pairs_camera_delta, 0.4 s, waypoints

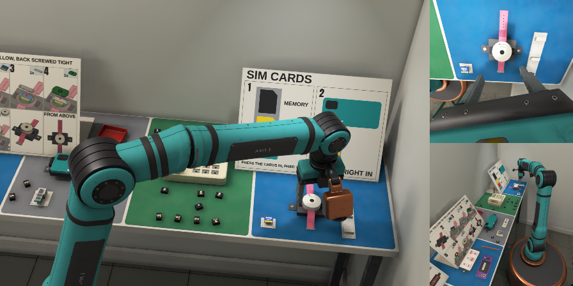R 265 138 1620, -2 72 69, 98 -11 15, 77. Camera 1312, 2 -72 -69

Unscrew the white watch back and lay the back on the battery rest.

position x=+5 y=-8 z=+31 rotation rx=-0.7 ry=+19.8 rz=+19.0 grip=-3
